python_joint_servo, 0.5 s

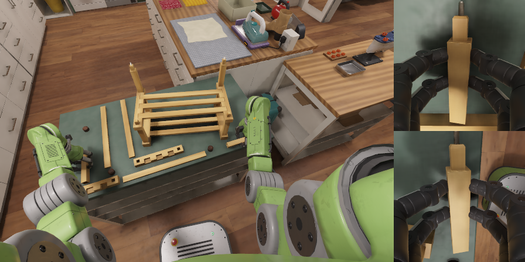R joints 18 3 31 67 136 125 -70, 499 -329 28, -1 0 -100, -99 -15 1, 18, tips 18 -17 145, 18 17 145, -18 17 145, -18 -18 146. L joints 30 10 57 15 150 99 -142, 513 446 24, -1 0 -100, 15 -99 0, 18, tips 18 17 146, 18 -17 145, -18 -17 145, -18 17 146. Torso joints 762. Base. Camera 105 -12 796, 54 -10 -84, -19 -98 0
right.servo_j([0.309, 0.046, 0.544, 1.163, 2.374, 2.188, -1.229])
right.gripper.move(0.018)
right.move_thumb(0.018, -0.017, 0.145)
right.move_index(0.018, 0.017, 0.145)
right.move_middle(-0.018, 0.017, 0.145)
right.move_ring(-0.018, -0.018, 0.146)
left.servo_j([0.524, 0.183, 1.000, 0.256, 2.610, 1.735, -2.476])
left.gripper.move(0.018)
left.move_thumb(0.018, 0.017, 0.146)
left.move_index(0.018, -0.017, 0.145)
left.move_middle(-0.018, -0.017, 0.145)
left.move_ring(-0.018, 0.017, 0.146)
torso.move(0.762)
base.move(0.000, 0.000, 0.000)

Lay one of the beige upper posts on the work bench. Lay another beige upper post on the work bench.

right.servo_j([0.307, 0.058, 0.516, 1.155, 2.401, 2.145, -1.200])
right.gripper.move(0.003)
right.move_thumb(0.018, 0.004, 0.135)
right.move_index(0.018, -0.013, 0.131)
right.move_middle(-0.018, -0.012, 0.131)
right.move_ring(-0.018, 0.015, 0.128)
left.servo_j([0.521, 0.198, 0.971, 0.258, 2.619, 1.710, -2.462])
left.gripper.move(0.003)
left.move_thumb(0.018, -0.005, 0.135)
left.move_index(0.018, 0.013, 0.129)
left.move_middle(-0.018, 0.016, 0.128)
left.move_ring(-0.018, -0.015, 0.128)
